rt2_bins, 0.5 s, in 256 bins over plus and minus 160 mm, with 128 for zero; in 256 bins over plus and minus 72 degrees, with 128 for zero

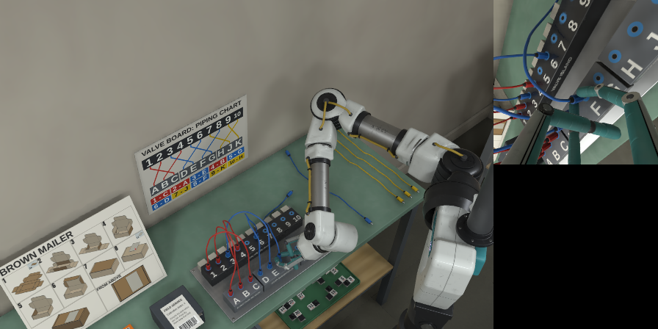R 447 -99 77, 60 -14 -79, -68 44 -59, 38, tips 0 54 154, 9 3 199, -13 5 201. Base. Camera 201 843 1565, 23 -63 -74, -94 -33 -2

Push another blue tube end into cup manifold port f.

0 128 128 125 128 128 128 221 128 128 128 128 128 128 128 128 128 128 128 128
